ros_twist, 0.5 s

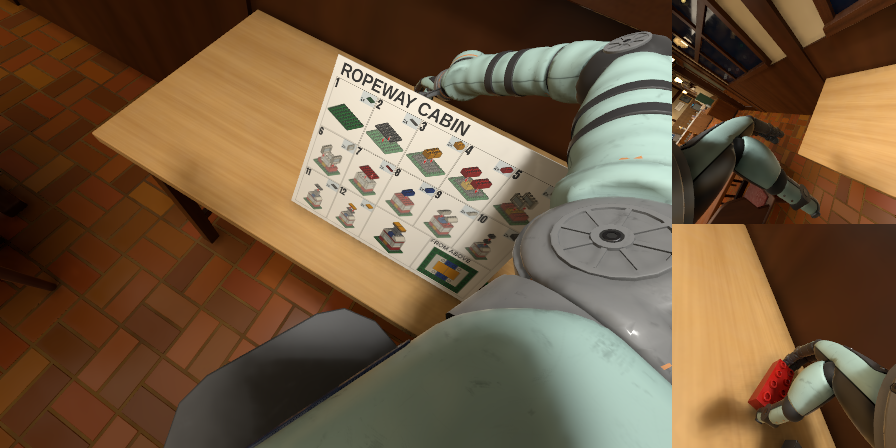R 551 -586 717, 0 0 -100, 92 -40 0, 59, tips 13 3 105, 18 74 105, 3 75 105. L 468 3 1179, 0 0 -100, -100 0 0, 81, tips 13 10 103, 18 -89 104, 3 -90 105. Base. Head -30 55. Camera 157 -38 1276, 32 -29 -90, -49 -87 10

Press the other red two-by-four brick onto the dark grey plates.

right_twist: {linear: {x: -0.001, y: 0.000, z: 0.046}, angular: {x: 0.00, y: 0.00, z: 0.00}}
right_gripper: {position: 0.044}
right_thumb: {thumb_x: 0.000, thumb_y: 0.000, thumb_z: 0.000}
right_index: {index_x: 0.000, index_y: 0.000, index_z: 0.000}
right_middle: {middle_x: 0.000, middle_y: 0.000, middle_z: 0.000}
left_twist: {linear: {x: 0.000, y: 0.000, z: 0.000}, angular: {x: 0.00, y: 0.00, z: 0.00}}
left_gripper: {position: 0.081}
left_thumb: {thumb_x: 0.000, thumb_y: 0.000, thumb_z: 0.000}
left_index: {index_x: 0.000, index_y: 0.000, index_z: 0.000}
left_middle: {middle_x: 0.000, middle_y: 0.000, middle_z: 0.000}
cmd_vel: {linear: {x: 0.000, y: 0.000}, angular: {z: 0.000}}
head: {pan: 0.00, tilt: 0.00}
